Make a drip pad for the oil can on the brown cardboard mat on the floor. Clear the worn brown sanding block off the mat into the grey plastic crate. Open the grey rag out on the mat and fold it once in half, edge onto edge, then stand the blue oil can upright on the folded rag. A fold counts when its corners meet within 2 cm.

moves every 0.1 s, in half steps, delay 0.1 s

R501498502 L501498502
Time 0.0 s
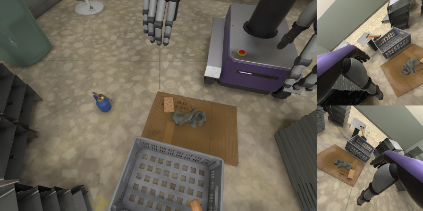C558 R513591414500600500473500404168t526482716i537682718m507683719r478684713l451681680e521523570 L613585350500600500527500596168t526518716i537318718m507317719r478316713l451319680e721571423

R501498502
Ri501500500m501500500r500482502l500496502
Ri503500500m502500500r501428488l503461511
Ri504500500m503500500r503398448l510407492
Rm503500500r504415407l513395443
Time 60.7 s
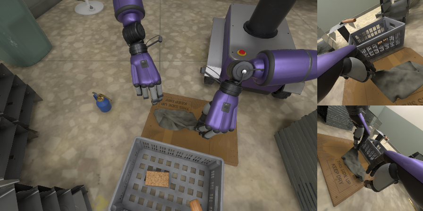C558 R494667372506598483532482407032t527552718i541611719m511612719r483570616l463568604e459526508 L555677328479598504519500598000t527432718i541412720m511413719r482425598l461427589e697578360

hold
hold
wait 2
R500496500 L500494500
R499484498e511514503 L498482497e493484504
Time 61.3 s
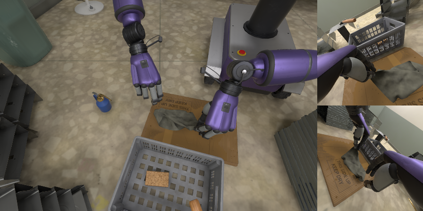C558 R494667372506598483532482407032t527552718i541611719m511612719r483570616l463568604e459526508 L555677328479598504519500598000t527432718i541412720m511413719r482425598l461427589e697578360

R498464497e518508513 L499464494498500501500e492464507
R497446495498500501500e522498515 L497444495e490448508
R497442499e519490514 L499440498e493444508
R498448501e518488513 L503446501e491448509
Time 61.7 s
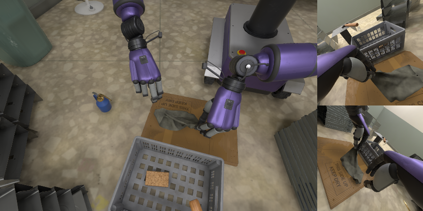C558 R494658371506598482532481407032t527552718i541611719m511612719r483570616l463568604e461523511 L554668326478598503519501598000t527432718i541412720m511413719r482425598l461427589e697571360

R501454502e519492510 L503452501e492448511
R499456503e518494508 L502456503e491448512
R501460506e520494507 L500460504e489450513
R503462505e523498508 L502462503e489452513
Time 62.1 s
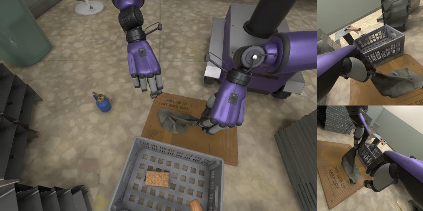C558 R494648371506598483532482407032t527552718i541611719m511612719r483570616l463568604e463517514 L555658326479598504519500598000t527432718i541412720m511413719r482425598l461427589e697560361

R501474506e526506506 L503474505e486452517
R500490509503500501500e524518502 L504490507502500499500e488470516
R500498504 L501498506
hold
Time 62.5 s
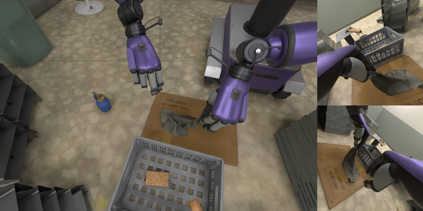C558 R494644372506598484532483407032t527552718i541611719m511612719r483570616l463568604e467515517 L555654327479598505519499598000t527432718i541412720m511413719r482425598l461427589e696551364

hold
hold
hold
hold
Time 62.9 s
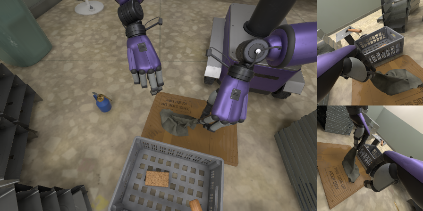C558 R494644372506599484532483407032t527552718i541611719m511612719r483570616l463568604e467515518 L555654328479598504519500598000t527432718i541412720m511413719r482425598l461427589e696551364

hold
R500518509496496500500e525542504 L497476506499504498500
R500540521492490498500e552576519 L493456513499508498500
R500558530491488496500e574600525 L489436518499512498500
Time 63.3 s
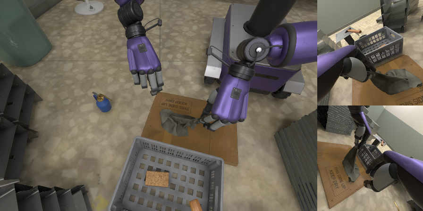C558 R494647374506598483535481408032t527552718i541611719m511612719r483570616l463568604e469517518 L554652328480598504521500598000t527432718i541412720m511413719r482425598l461427589e696551363

R498562529491488496500e581604519 L489428518499512498500
R500566530491488496500e578594505 L487418518500514496500
R499566528491490496500e570582491 L486410524502516495500
R499560523494492497500e564572483 L488400523502518495500
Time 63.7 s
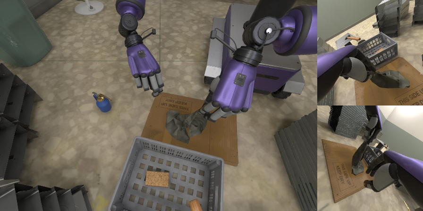C558 R494660379512596475543472414032t527552718i541611719m511612719r483570616l463568604e486537525 L552636332481598504529502596000t527432718i541412720m511413719r482425598l461427589e698548358

R501548518497494499500 L492398523502520495500
R501534513500496500500 L497398520502520495500e503462460
R499514507501498502500 L500398521502520495500e503458457
L503398521502520495500e502456458
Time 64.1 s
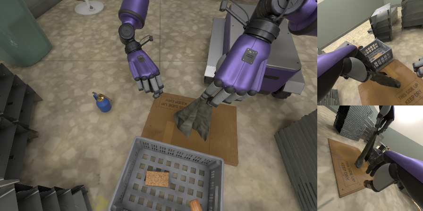C558 R495669383516595472547467418032t527552718i541611719m511612719r483570616l463568604e497549524 L551615337483598505541502591000t527431718i541412720m511413719r482425598l461427589e700541350

L506402519502520495500e502458462
L506408515502518495500e502450458
L505422513503516496500e497432449
L505436513503512496500e496438456
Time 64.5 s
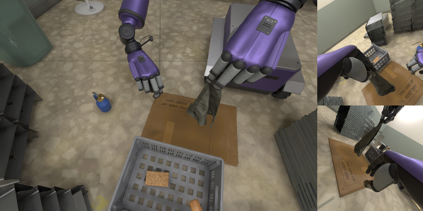C558 R495669383515595472547468418032t527552718i541611719m511612719r483570616l463568604e497548524 L553595341486599506553502585000t527431718i541412720m511413719r482425598l461427589e701532341

L505448509503510496500
L504464507503508496500
L503484501503504496500
L501494502
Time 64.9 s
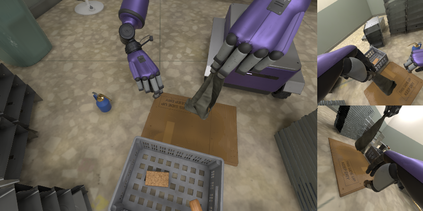C558 R495669383515595473547469417032t527552718i541611719m511612719r483570616l463568604e497548524 L554586343488599507558501581000t527431718i541412720m511413719r482425598l461427589e701523335

hold
hold
hold
hold
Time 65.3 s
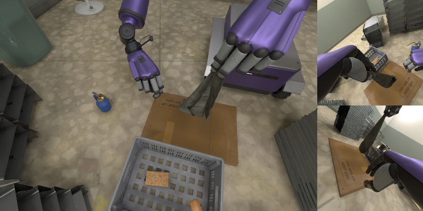C558 R495669383515595473547469417032t527552718i541611719m511612719r483570616l463568604e497548524 L554586343489599508558500581000t527431718i541412720m511413719r482425598l461427589e701522334

R498500501
hold
hold
hold
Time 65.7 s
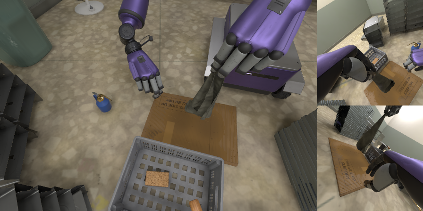C558 R494669383515595473547469418032t527552718i541611719m511612719r483570616l463568604e497548524 L554586343489599508558500581000t527431718i541412720m511413719r482425598l461427589e701522334

hold
hold
hold
hold
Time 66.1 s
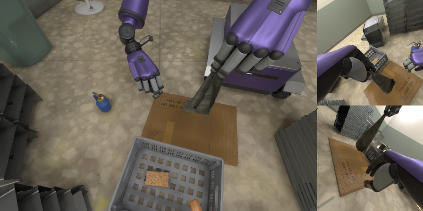C558 R494669383515595473547469417032t527552718i541611719m511612719r483570616l463568604e497548524 L554586343489599508558500581000t527431718i541412720m511413719r482425598l461427589e701522334

hold
hold
hold
hold
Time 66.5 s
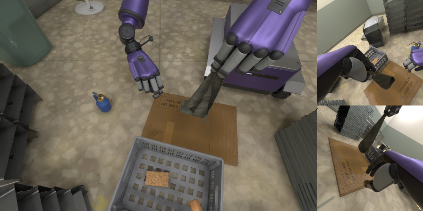C558 R494669383515595473547469417032t527552718i541611719m511612719r483570616l463568604e497548524 L554586343489599508558500581000t527431718i541412720m511413719r482425598l461427589e701522334

hold
hold
hold
hold
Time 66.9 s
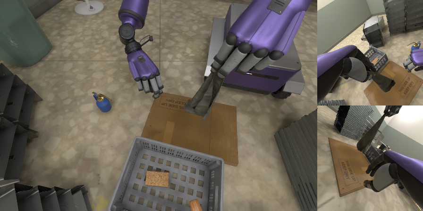C558 R494669383515595473547469417032t527552718i541611719m511612719r483570616l463568604e497548524 L554586343489599508558500581000t527431718i541412720m511413719r482425598l461427589e701522334

hold
hold
hold
hold
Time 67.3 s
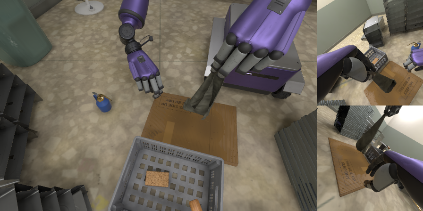C558 R494669383515595473547469417032t527552718i541611719m511612719r483570616l463568604e497548524 L554586343489599508558500581000t527431718i541412720m511413719r482425598l461427589e701522334

hold
hold
hold
hold
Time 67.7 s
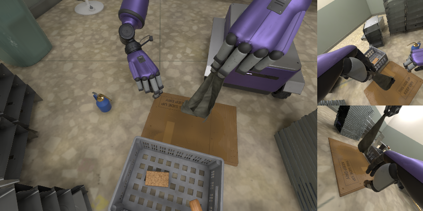C558 R494669383515595473547469417032t527552718i541611719m511612719r483570616l463568604e497548524 L554586343489599508558500581000t527431718i541412720m511413719r482425598l461427589e701522334

hold
hold
hold
hold
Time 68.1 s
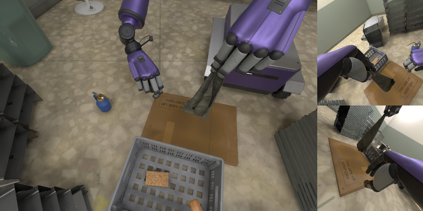C558 R494669383515595473547469417032t527552718i541611719m511612719r483570616l463568604e497548524 L554586343489599508558500581000t527431718i541412720m511413719r482425598l461427589e701522334

hold
hold
hold
hold
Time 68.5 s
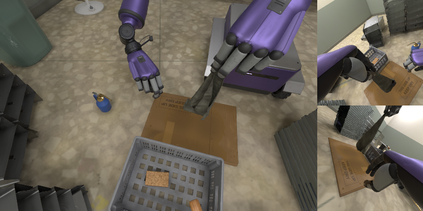C558 R494669383515595473547469417032t527552718i541611719m511612719r483570616l463568604e497548524 L554586343489599508558500581000t527431718i541412720m511413719r482425598l461427589e701522334

hold
hold
hold
hold
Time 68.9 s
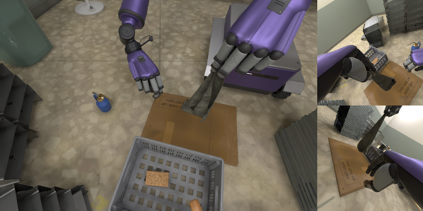C558 R494669383515595473547469417032t527552718i541611719m511612719r483570616l463568604e497548524 L554586343489599508558500581000t527431718i541412720m511413719r482425598l461427589e701522334

hold
hold
hold
hold
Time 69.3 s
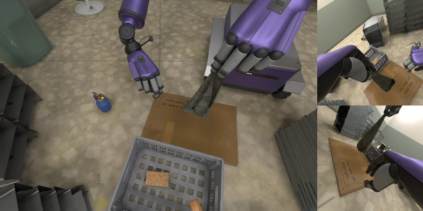C558 R494669383515595473547469417032t527552718i541611719m511612719r483570616l463568604e497548524 L554586343489599508558500581000t527431718i541412720m511413719r482425598l461427589e701522334

hold
hold
hold
hold
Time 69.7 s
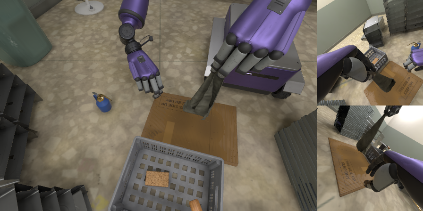C558 R494669383515595473547469417032t527552718i541611719m511612719r483570616l463568604e497548524 L554586343489599508558500581000t527431718i541412720m511413719r482425598l461427589e701522334

hold
hold
hold
hold
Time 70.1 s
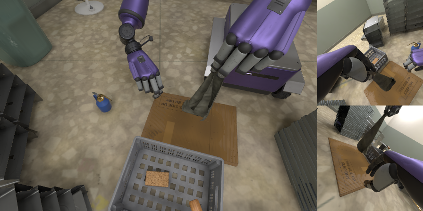C558 R494669383515595473547469417032t527552718i541611719m511612719r483570616l463568604e497548524 L554586343489599508558500581000t527431718i541412720m511413719r482425598l461427589e701522334

hold
hold
hold
hold
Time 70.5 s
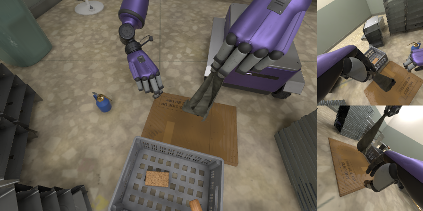C558 R494669383515595473547469417032t527552718i541611719m511612719r483570616l463568604e497548524 L554586343489599508558500581000t527431718i541412720m511413719r482425598l461427589e701522334

hold
hold
hold
hold
hold
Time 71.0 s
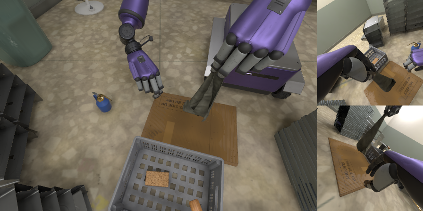C558 R494669383515595473547469417032t527552718i541611719m511612719r483570616l463568604e497548524 L554586343489599508558500581000t527431718i541412720m511413719r482425598l461427589e701522334

hold
hold
hold
hold
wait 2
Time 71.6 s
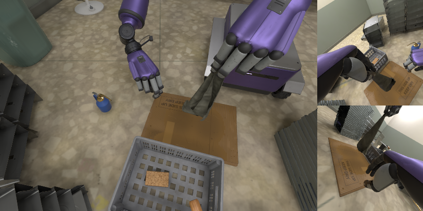C558 R494669383515595473547469417032t527552718i541611719m511612719r483570616l463568604e497548524 L554586343489599508558500581000t527431718i541412720m511413719r482425598l461427589e701522334

hold
hold
hold
hold
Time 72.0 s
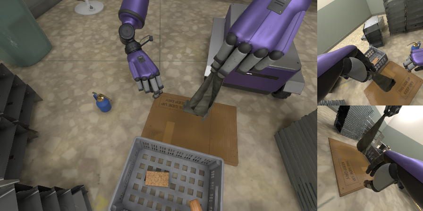C558 R494669383515595473547469417032t527552718i541611719m511612719r483570616l463568604e497548524 L554586343489599508558500581000t527431718i541412720m511413719r482425598l461427589e701522334

hold
hold
hold
hold
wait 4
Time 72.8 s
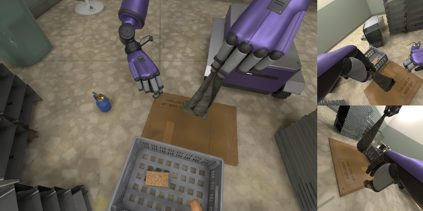C558 R494669383515595473547469417032t527552718i541611719m511612719r483570616l463568604e497548524 L554586343489599508558500581000t527431718i541412720m511413719r482425598l461427589e701522334

hold
hold
hold
hold
hold
